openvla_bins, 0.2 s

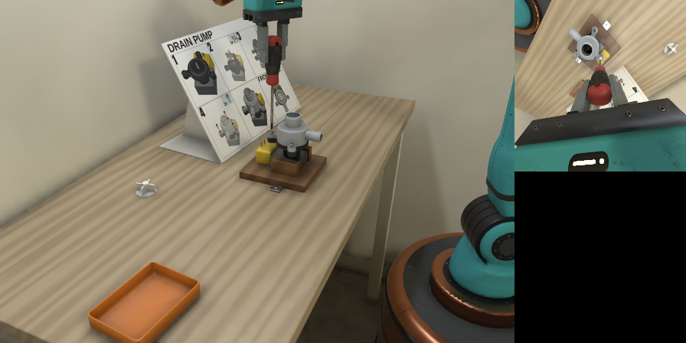R 31 -240 997, 1 88 47, -85 25 -46, 32. Camera 526, 0 -88 -48

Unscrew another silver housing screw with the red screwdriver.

128 128 128 127 184 160 51
